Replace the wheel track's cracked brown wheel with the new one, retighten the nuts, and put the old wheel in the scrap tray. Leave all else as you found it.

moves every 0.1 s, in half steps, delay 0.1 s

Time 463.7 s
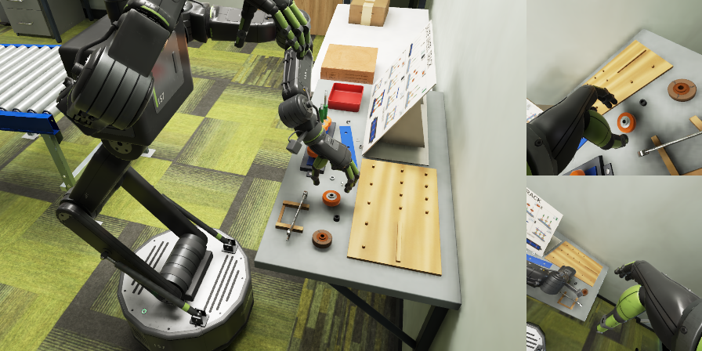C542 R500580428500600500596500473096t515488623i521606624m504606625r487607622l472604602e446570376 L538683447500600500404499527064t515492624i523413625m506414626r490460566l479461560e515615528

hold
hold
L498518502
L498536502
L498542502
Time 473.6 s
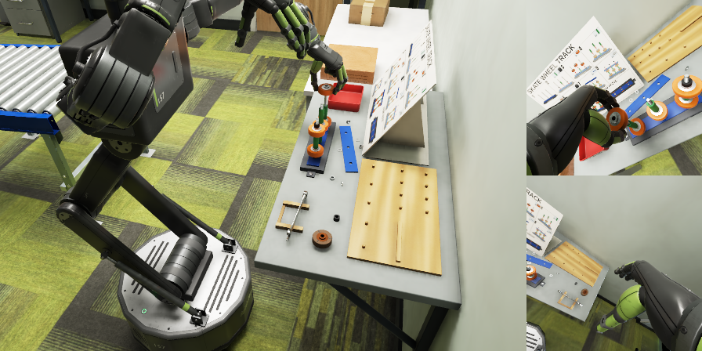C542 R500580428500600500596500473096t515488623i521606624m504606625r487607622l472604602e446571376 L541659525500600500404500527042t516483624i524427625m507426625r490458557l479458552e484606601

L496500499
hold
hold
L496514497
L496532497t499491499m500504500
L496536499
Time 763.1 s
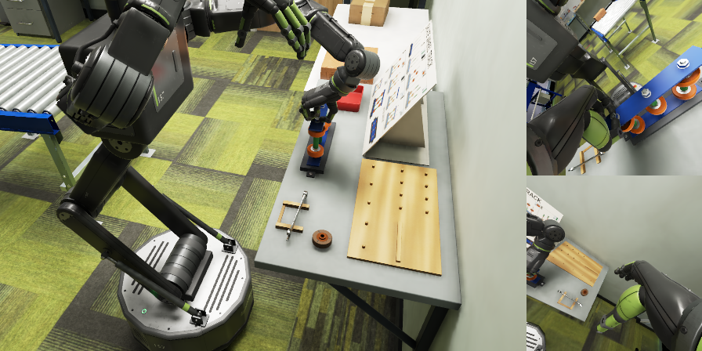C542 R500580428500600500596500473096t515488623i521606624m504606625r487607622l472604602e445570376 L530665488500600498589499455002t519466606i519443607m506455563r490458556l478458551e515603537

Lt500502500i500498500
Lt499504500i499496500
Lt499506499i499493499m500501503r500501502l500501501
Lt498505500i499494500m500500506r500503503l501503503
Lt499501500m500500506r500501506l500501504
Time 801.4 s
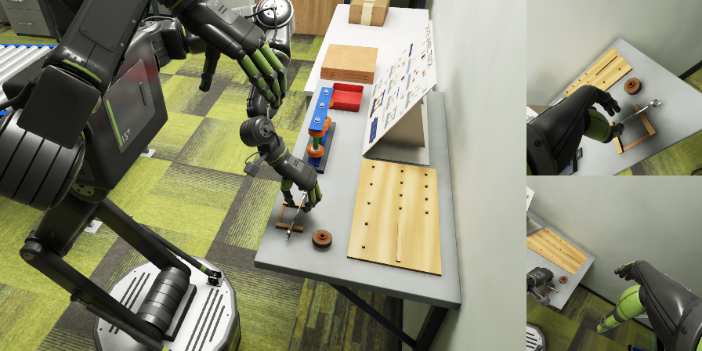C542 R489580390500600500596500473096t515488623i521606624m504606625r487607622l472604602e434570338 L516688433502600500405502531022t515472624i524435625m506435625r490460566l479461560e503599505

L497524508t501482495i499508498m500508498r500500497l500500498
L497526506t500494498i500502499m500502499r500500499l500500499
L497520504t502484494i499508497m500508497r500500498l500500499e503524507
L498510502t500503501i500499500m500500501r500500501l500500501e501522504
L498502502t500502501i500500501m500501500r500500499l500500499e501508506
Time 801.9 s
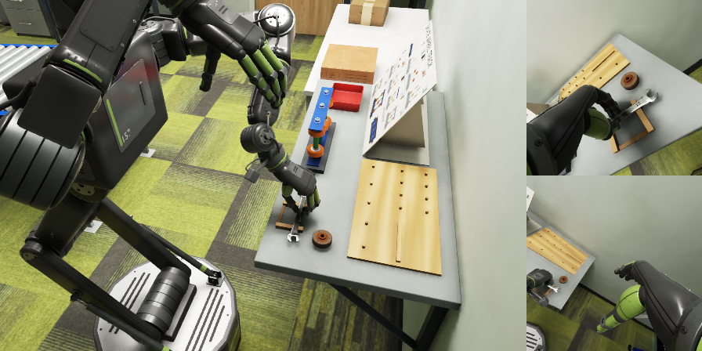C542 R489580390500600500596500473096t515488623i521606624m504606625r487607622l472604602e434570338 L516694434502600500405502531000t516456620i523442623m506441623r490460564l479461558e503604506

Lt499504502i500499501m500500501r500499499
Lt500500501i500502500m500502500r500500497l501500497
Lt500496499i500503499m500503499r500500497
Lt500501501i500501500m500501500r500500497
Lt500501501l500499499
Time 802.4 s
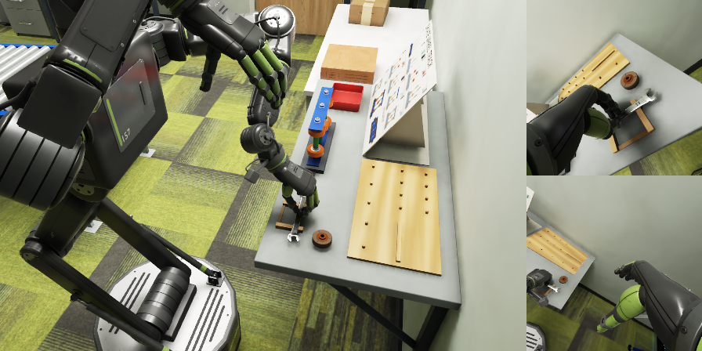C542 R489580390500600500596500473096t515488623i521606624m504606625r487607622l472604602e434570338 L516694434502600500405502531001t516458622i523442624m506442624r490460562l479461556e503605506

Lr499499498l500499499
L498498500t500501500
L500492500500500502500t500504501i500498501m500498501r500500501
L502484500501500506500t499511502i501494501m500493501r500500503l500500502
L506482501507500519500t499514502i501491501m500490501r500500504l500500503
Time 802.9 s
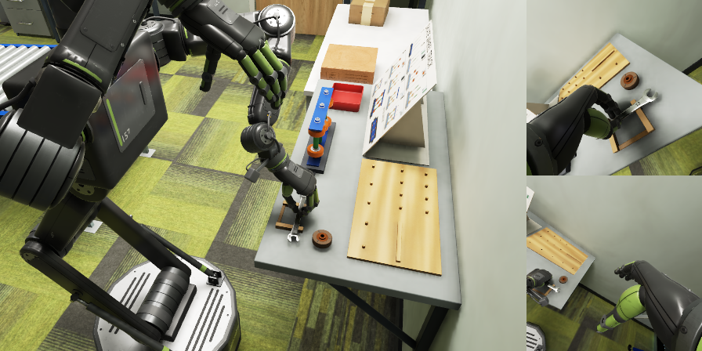C542 R489580390500600500596500473096t515488623i521606624m504606625r487607622l472604602e434570338 L516693434501600500405501531006t516461623i523440625m506441625r490459560l479460555e503604506

L511484498512500536500t499512501
L513484496515500545500r500500502l500500502
L511484496514500541500r500500502
L505488497506500525500
L498494500502500511500l501501501
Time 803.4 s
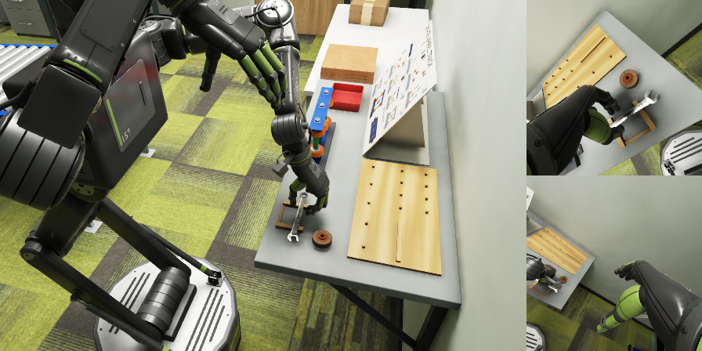C542 R489580390500600500596500473096t515488623i521606624m504606625r487607622l472604602e434570338 L518689433469595510410468529028t515475624i524432625m506432625r490459565l478460558e503599504

Lr500501501e499494494
hold
hold
L500498500
hold
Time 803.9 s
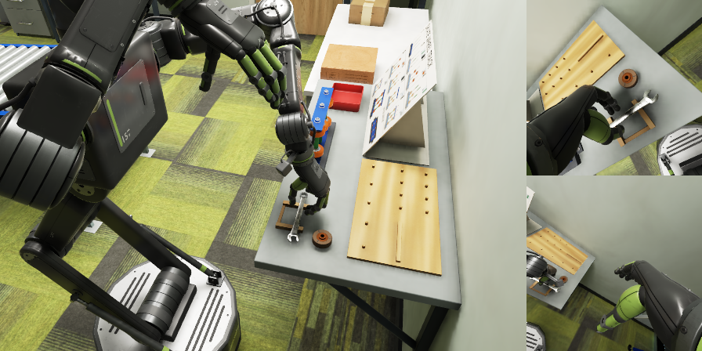C542 R488580390500600500596500473096t515488623i521606624m504606625r487607622l472604602e434570338 L517689434467594511411465529028t515475624i524432625m506432625r490460566l479461559e503598503

hold
hold
L493512503500492500500
L491526505500484498500
L491530505500488498500
L496524501
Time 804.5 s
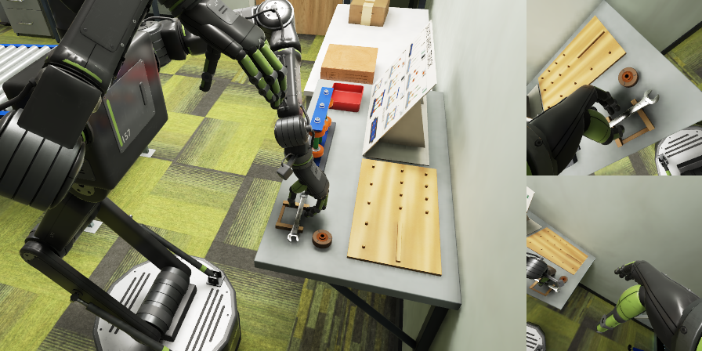C542 R489580390500600500596500473096t515488623i521606624m504606625r487607622l472604602e434570338 L517692434467594509409466524028t515475624i524432625m506432625r490460566l479461559e503600502

L498514502
L498504502
hold
Li500498500
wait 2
Lt500495500i500503501m500505500
hold
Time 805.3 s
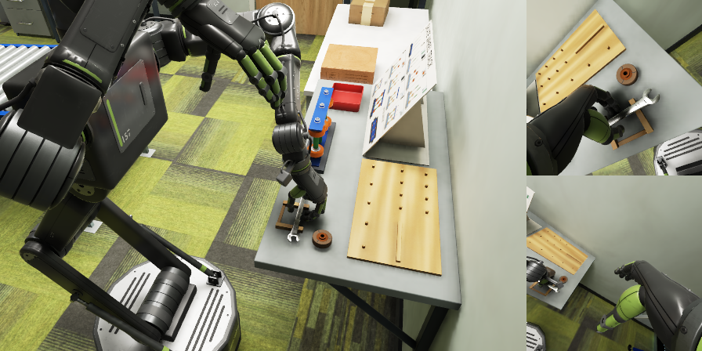C542 R489580390500600500596500473096t515488623i521606624m504606625r487607622l472604602e434570338 L516695434467594508408466522028t515475624i524432625m506432625r490460566l479461559e503602502

Lt500495500i500504500m500505500
Lt500496500i500506500m500505500
L498500502t500496500m500505500
Lt500496500i500505500m500505500
Lt500496500i500506500m500505500
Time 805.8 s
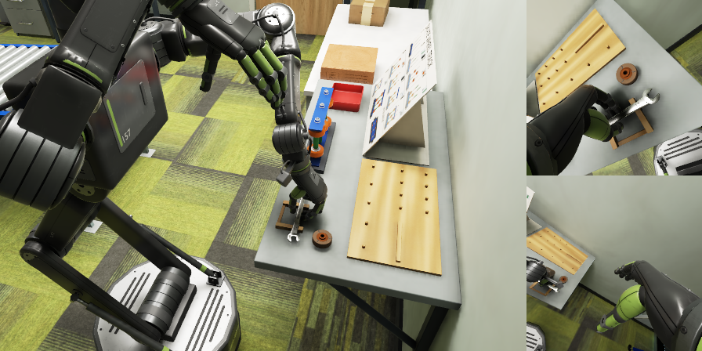C542 R489580390500600500596500473096t515488623i521606624m504606625r487607622l472604602e434570338 L516696434467594509409466522013t515468624i524440626m506440625r490460566l479461559e503602502

Lt500498500i500506500m500505500
Li500501499m500501499
Lt501493498i499501499m500502499r500500498l500500499
Lt501490497i499501499m500502498r500500497l500500497
Lt501493498i499502499r500500497l501500497
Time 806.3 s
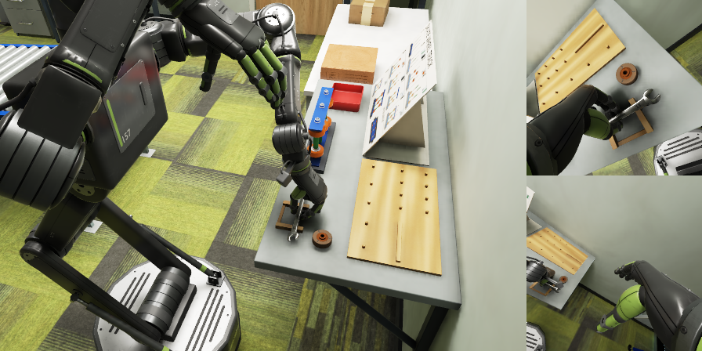C542 R489580390500600500596500473096t515488623i521606624m504606625r487607622l472604602e434570338 L516696434467594509409466522006t515465624i524444625m506444625r490460566l479461559e503602502

Lt500495499i500504499m499505498r500500497
Lr500500497l501499498
Lr500500497l500500498
Lt500495498i499503499r500500497l500500498
Lt500494498i499503499r500499497l500500498
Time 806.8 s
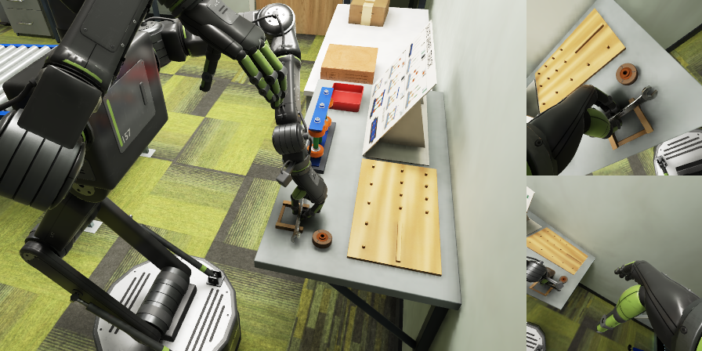C542 R489580390500600500596500473096t515488623i521606624m504606625r487607622l472604602e434570338 L516696434467594509409466522001t515462624i524446625m506446624r490460561l479460555e503602502

Ll500499498
Lr500499498l500499498
L498498502497500491500
L495496503495500479500r500499498l500499499
L493496505493500470500
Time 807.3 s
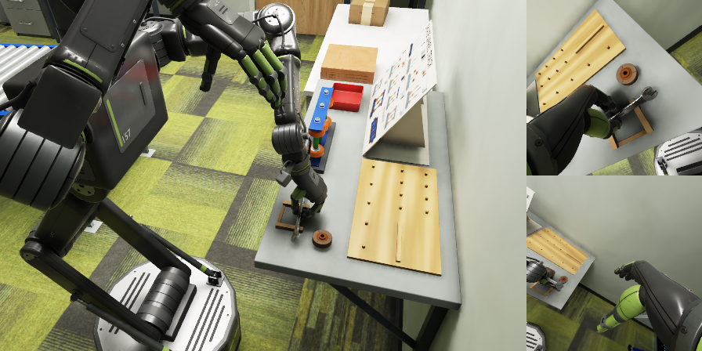C542 R489580390500600500596500473096t515488623i521606624m504606625r487607622l472604602e434570338 L516696434469595508408468522001t515462624i523446625m506446624r490459558l478459552e503602502

L491496503491500466500e502516514
L491498503492502464500r499498499l500499499e502528511
L492498501490502464500
L492498501489502466500
L491498503491502468500
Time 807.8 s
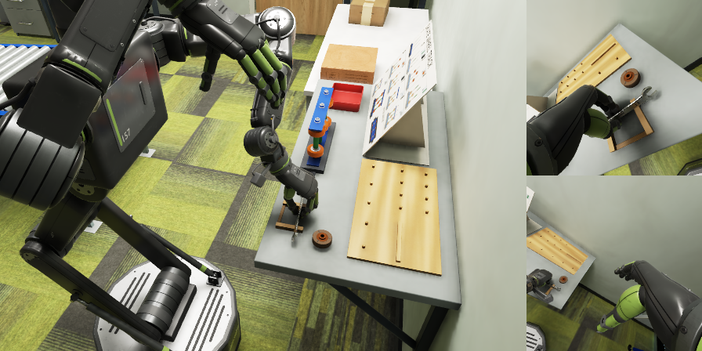C542 R489580390500600500596500473096t515488623i521606624m504606625r487607622l472604602e434570338 L516695434500600501403500524001t515462624i523446625m506446624r490457556l478458551e504606504

Re502502500 L493498503493502468500e500544502
L492498501493500468500
L494498501494500477500
L496498501496500487500
hold
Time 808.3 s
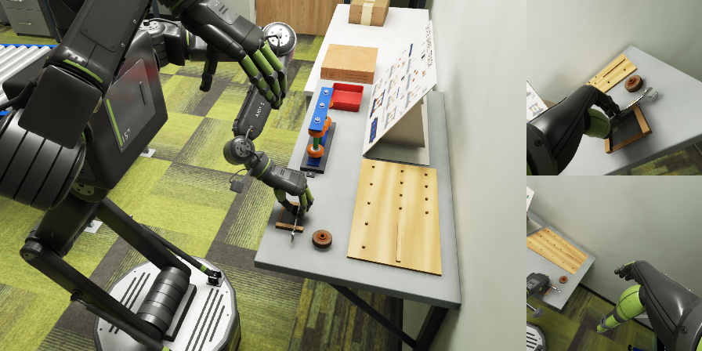C542 R489580390500600500596500473096t515488623i521606624m504606625r487607622l472604602e434570338 L515695434527596493407528524001t515462624i523446625m506446624r490457556l478458551e504615503

L498500502500500500500
hold
Lt499495498i499504498
hold
hold
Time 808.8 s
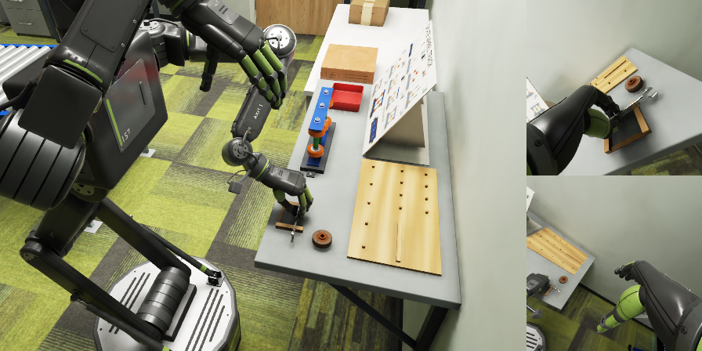C542 R489580390500600500596500473096t515488623i521606624m504606625r487607622l472604602e434570338 L515695434528596493408529524000t515462624i523446625m506446624r490457556l478458551e504616503

hold
hold
hold
Lt500495499i500502500m500502500
Lt500498500i500501500m500501500
Lt500501500i500499500m500499500
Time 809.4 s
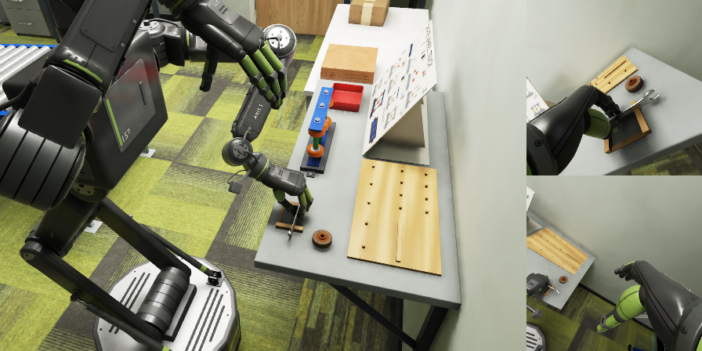C542 R489580390500600500596500473096t515488623i521606624m504606625r487607622l472604602e434570338 L515695434528596493407529524001t514462624i523447625m506446625r490457556l478458551e504616503

Lt500502500i500498500m500498500
hold
Li500499500m500499500
hold
hold
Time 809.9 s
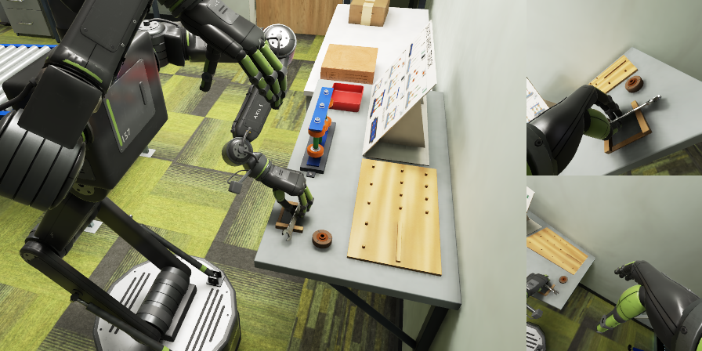C542 R489580390500600500596500473096t515488623i521606624m504606625r487607622l472604602e434570338 L515695434528596493407529524005t514465624i523445625m506444625r490457556l478458551e504616503

Lt500500499
hold
hold
hold
L500498500500500502500
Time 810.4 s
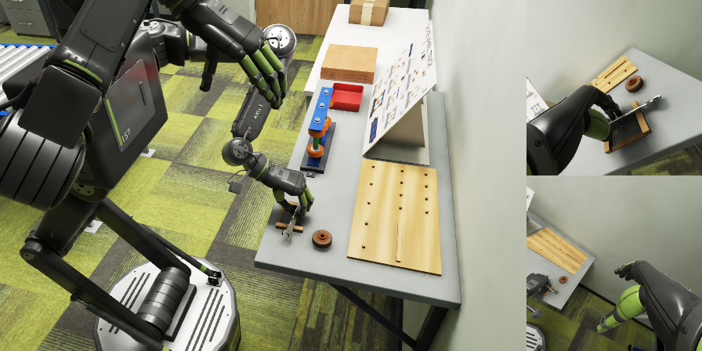C542 R489580390500600500596500473096t515488623i521606624m504606625r487607622l472604602e434570338 L515695434528596493407529524006t514465623i523445624m506444625r490457556l478458551e504616503

L502498500503500509500
L502496502504498513500
L500494502503498517500t500499500
L500494500503500519500
L502494500505500517500
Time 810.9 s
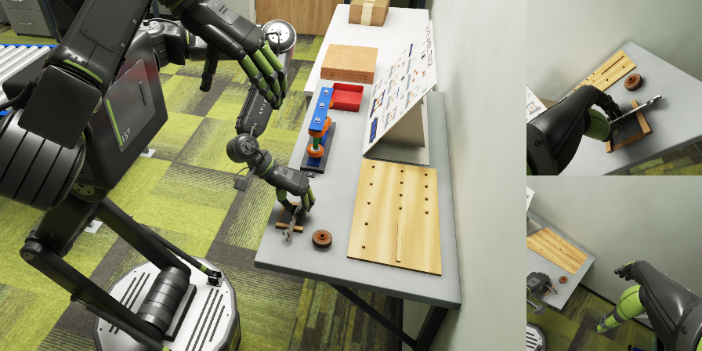C542 R489580390500600500596500473096t515488623i521606624m504606625r487607622l472604602e434570338 L515695434518598496405518524006t514465623i523445624m506444625r490457556l478458551e504614505

L502494500505500517500
L502494500505500519500
L502494500503498517500
L500496500502498511500
Li500498500m500498500r500501502l500501501
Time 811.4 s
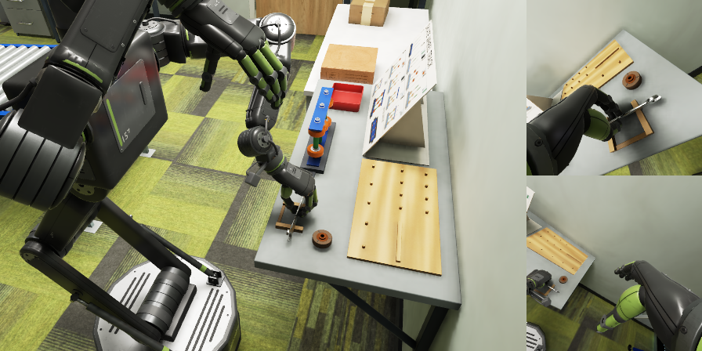C542 R489580390500600500596500473096t515488623i521606624m504606625r487607622l472604602e434570338 L516694434502600500403502524005t514465623i523445624m506444625r490457556l478458551e503610506

hold
hold
Ll501500501
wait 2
Lt501498501i501502501m501504500r500502508l501502507
hold
Lt501498501i500503500m500504500r500501507
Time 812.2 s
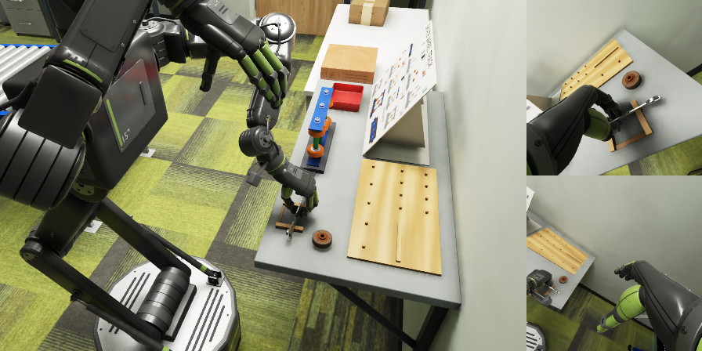C542 R489580390500600500596500473096t515488623i521606624m504606625r487607622l472604602e434570338 L516694434501600500403501524006t514464623i523443625m506443625r490459559l478459554e503609506

Lt500496500i500505500m499500500
Lt501496499i499502499m499502499
Lt502486495i498506498m500507497r500500498l500500498
Lt503478490i497510495m500512494r500500497
Lt503477490i498511495m499512494l501500497
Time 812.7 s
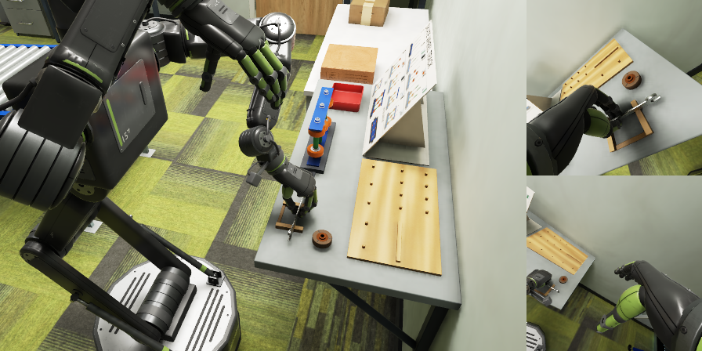C542 R489580390500600500596500473096t515488623i521606624m504606625r487607622l472604602e434570338 L516694434501600500403501524001t515461624i523446625m506445625r490460566l479461559e504609506

L500498502t502478490i498513494m498512494r500500497
Lr500500497l501499498
Ll500500498
Li496512495r500500497l500500498
hold
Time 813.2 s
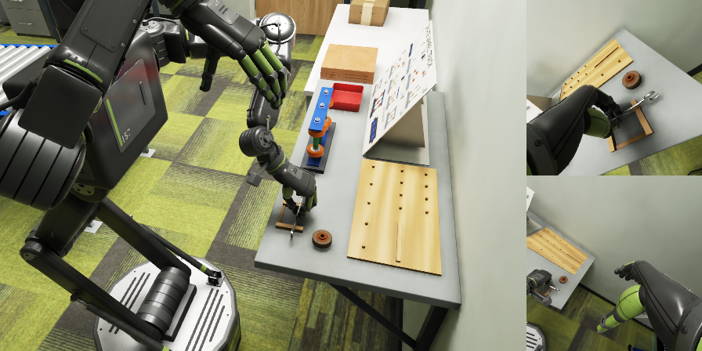C542 R489580390500600500596500473096t515488623i521606624m504606625r487607622l472604602e434570338 L516694434501600500403501524000t515460624i525447625m505446625r490460561l479460555e503610506

L498484502r500499497l500499498
L497462504e499470508
L498438514503500509500e495450519
L497420532505498521500r500499498l500499498e487436540
L499410544506494527500
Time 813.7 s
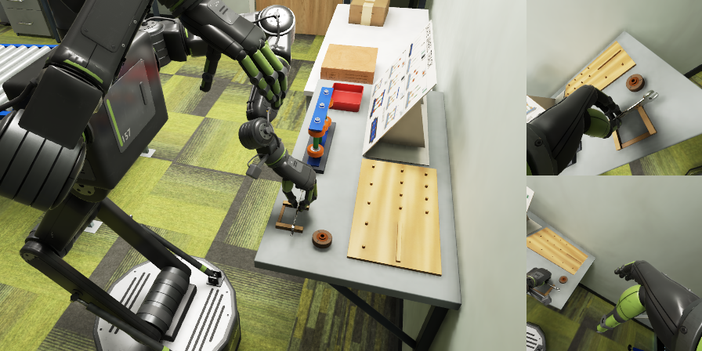C542 R489580390500600500596500473096t515488623i521606624m504606625r487607622l472604602e434570338 L515687435499600501403499524000t515460623i523447625m505447625r490459558l478459553e503604509

L496404548505494529500
L496404550507496530500t502478491r500498499
L495408552507496532500
L495420556502486535500e473468552
L497438556497468540500
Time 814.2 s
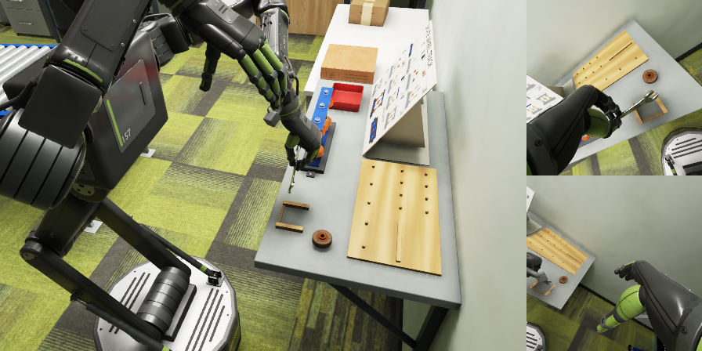C542 R489580390500600500596500473096t515488623i521606624m504606625r487607622l472604602e434570338 L514663448473596506406472518000t515460624i523447625m505447625r490457556l478458551e497589524

L497450556495454544500
L496460562492448545500
L495466564493448545500
L493472566492446545500
L490482563491446543500t501478490i497513494
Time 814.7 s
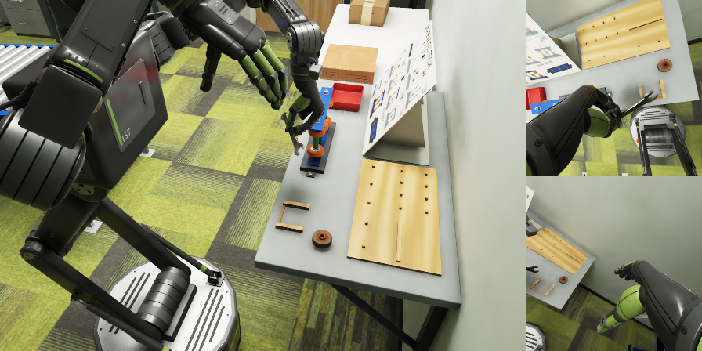C542 R489580390500600500596500473096t515488623i521606624m504606625r487607622l472604602e434570338 L512649463440578482423438486000t515460624i523446625m505447625r490457556l478458551e490589539

L489494557486446536500e462524561
L486504548479444529500e450530569
L483508542474440522500e439540575
L480514537471440517500e426546577
L478520533471440515500
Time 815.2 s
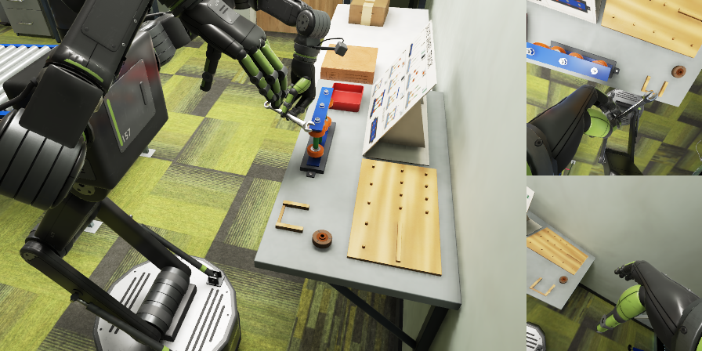C542 R489580390500600500596500473096t515488623i521606624m504606625r487607622l472604602e434570338 L509648476441551438460414468000t514460624i523447625m504447625r490457556l478458551e478597557

L479524531471440515500
L477524529471440515500
L475524528471440515500
L475526526471440515500
L480530523476450512500
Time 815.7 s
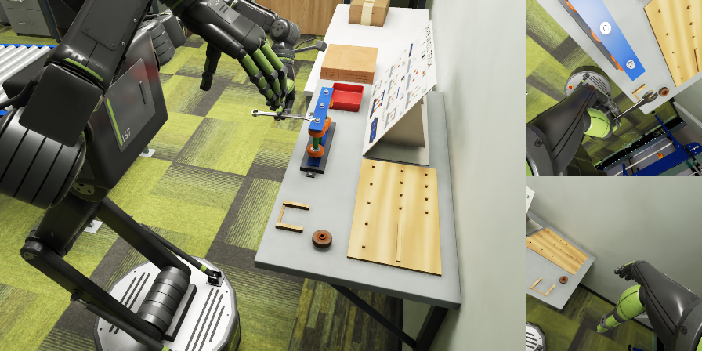C542 R489580390500600500596500473096t515488623i521606624m504606625r487607622l472604602e434570338 L505653483482522404490403479000t514460624i523447625m504447625r490457556l478458551e453610574

L491534517485468508500
L501530508493484505500t500479491
hold
L500502500500500500500
hold
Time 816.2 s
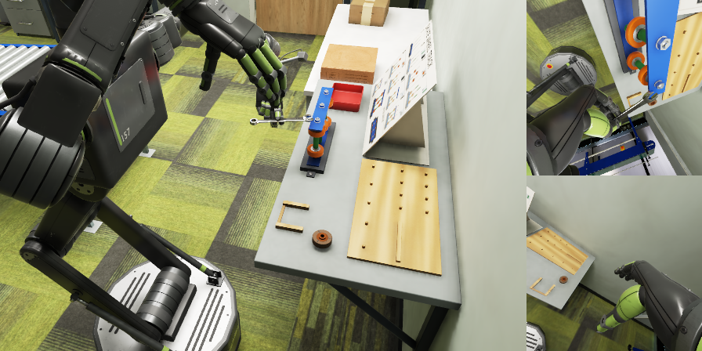C542 R489580390500600500596500473096t515488623i521606624m504606625r487607622l472604602e434570338 L504660487507509401501400491000t514460624i523447625m504447625r490457556l478458551e441614577

hold
hold
hold
hold
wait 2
L499496494
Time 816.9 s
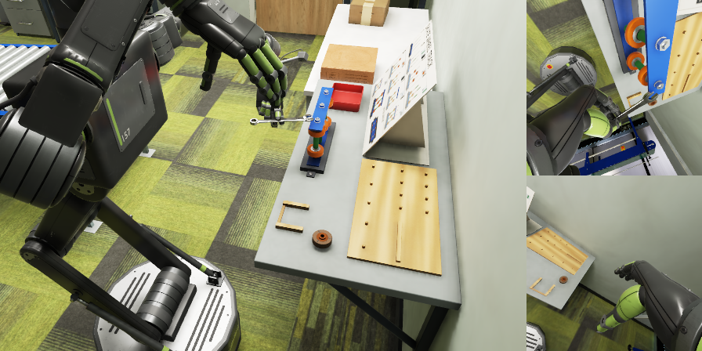C542 R489580390500600500596500473096t515488623i521606624m504606625r487607622l472604602e434570338 L504660487507509401501400491000t514460624i523447625m504447625r490457556l478458551e441614577

hold
hold
hold
L498500498498498500500
L499502494498496500500
L501504492498494500500
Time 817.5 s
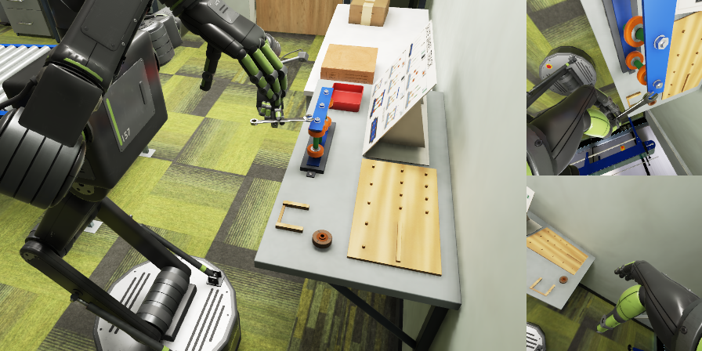C542 R489580390500600500596500473096t515488623i521606624m504606625r487607622l472604602e434570338 L504660486508508401501400492000t514460624i523447625m504447625r490457556l478458551e441614577

L503502492498492500500
L503504494
L502504498
L504502501
L504498501
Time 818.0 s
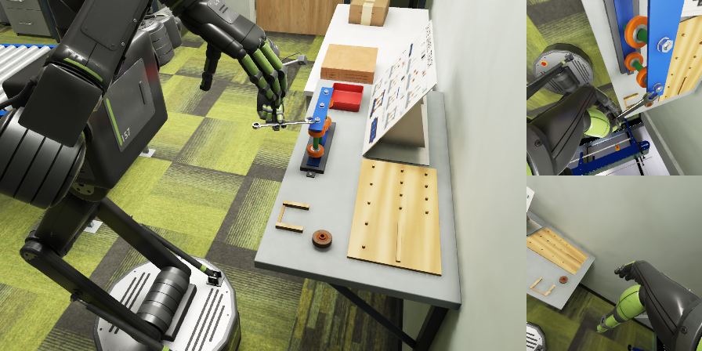C542 R489580390500600500596500473096t515488623i521606624m504606625r487607622l472604602e434570338 L506662485512507401501400493000t514460624i523447625m504447625r490457556l478458551e442613577

L504498501
L504498501
L504498503
L504498501
L504496501
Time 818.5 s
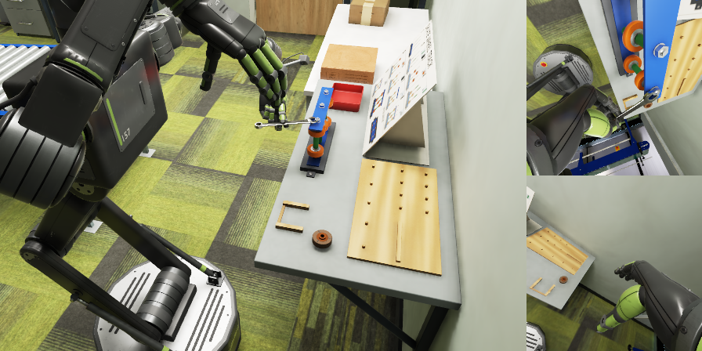C542 R489580390500600500596500473096t515488623i521606624m504606625r487607622l472604602e434570338 L507662486512507401501400493000t514460624i523447625m504447625r490457556l478458551e443613577

L504498499
L504498501
L504498501t499479491i497514494
hold
hold
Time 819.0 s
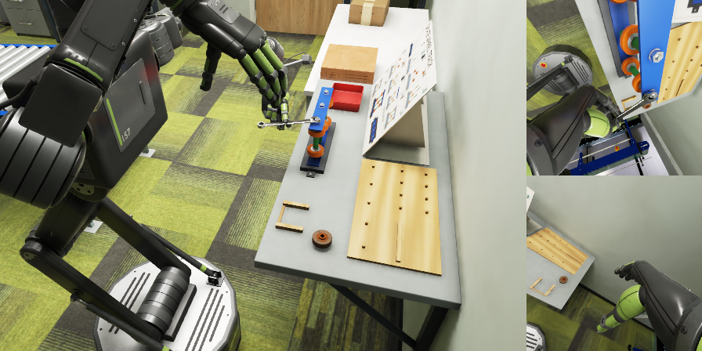C542 R489580390500600500596500473096t515488623i521606624m504606625r487607622l472604602e434570338 L509662486512507401501400493000t513460624i523447625m504447625r490457556l478458551e444613576

hold
L498498500500502498500
L499498504500506498500
L501498506500510500500
L501496508500512500500
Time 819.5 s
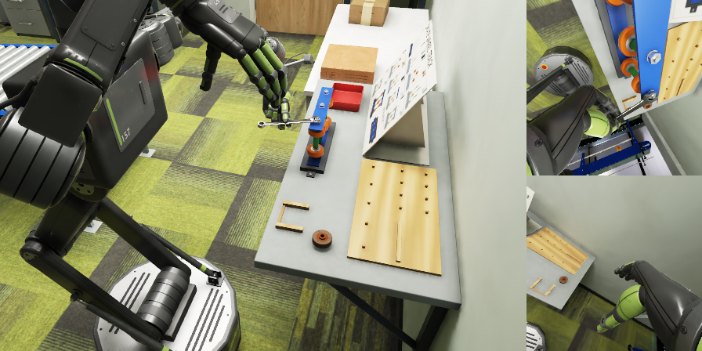C542 R489580390500600500596500473096t515488623i521606624m504606625r487607622l472604602e434570338 L509662487509507401500400493000t513460624i521447625m504447625r490457556l478458551e445613576

L501496508500514500500
L501496508500514500500
L500496510500516500500
L502498512500516500500
L502498512500516500500
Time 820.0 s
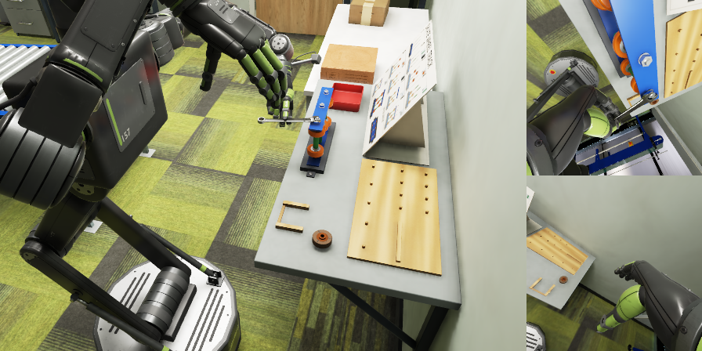C542 R489580390500600500596500473096t515488623i521606624m504606625r487607622l472604602e434570338 L510662490495507400500400493000t513460624i521447625m504447625r490457556l478458551e448612575

L502498512500514498500
L502496511500514498500
L502496512500516500500
L504498515500516500500
L504498515500514500500
